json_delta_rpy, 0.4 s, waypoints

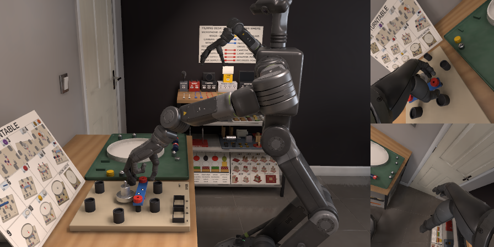R 304 -329 354, 0 0 -100, 100 0 0, 96, tips 15 -12 123, 21 106 124, 4 106 125, -13 107 122, -28 104 102. L 388 505 72, 0 -1 -100, -96 -27 0, 41, tips 14 -19 124, 24 -74 125, 6 -75 125, -10 -41 66, -22 -39 60. Base. Camera 40 1368 524, 23 -93 -28, -97 -24 1

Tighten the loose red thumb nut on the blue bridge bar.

{"right": {"position": {"x": 0.3, "y": 0.1, "z": -0.2}}, "left": {"position": {"x": 1.4, "y": -0.2, "z": 1.9}, "rotation": {"roll": 0.3, "pitch": -0.3, "yaw": 29.9}, "thumb": {"thumb_x": 0.1, "thumb_y": 0.0, "thumb_z": 0.0}, "index": {"index_x": 0.0, "index_y": 0.1, "index_z": 0.0}, "middle": {"middle_x": 0.0, "middle_y": -0.1, "middle_z": 0.0}, "ring": {"ring_x": 0.0, "ring_y": 0.0, "ring_z": 0.1}, "little": {"little_x": 0.1, "little_y": 0.0, "little_z": 0.1}}}
